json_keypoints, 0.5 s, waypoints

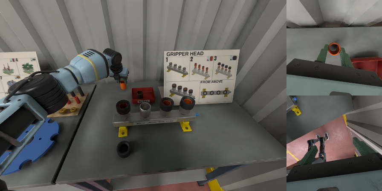R 331 -397 310, 0 0 -100, 0 -100 0, 110. L 760 217 61, 37 -2 -93, -5 -100 0, 37. Base. Head 7 41. Camera 206 10 446, 74 9 -66, 12 -99 0
{"right": {"points": [331.0, -396.9, 430.0, 330.9, -331.9, 310.1, 331.0, -461.9, 310.0]}, "left": {"points": [716.1, 219.5, 172.8, 758.8, 189.0, 61.2, 761.6, 245.8, 61.3]}, "base": [0.0, 0.0, 0.000], "head": [0.120, 0.722]}

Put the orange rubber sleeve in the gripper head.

{"right": {"points": [330.7, -397.0, 430.2, 330.6, -332.0, 310.2, 330.7, -462.0, 310.2]}, "left": {"points": [680.8, 192.6, 252.7, 723.9, 167.2, 141.1, 726.2, 213.9, 141.2]}, "base": [-0.1, -0.1, 0.000], "head": [0.118, 0.724]}
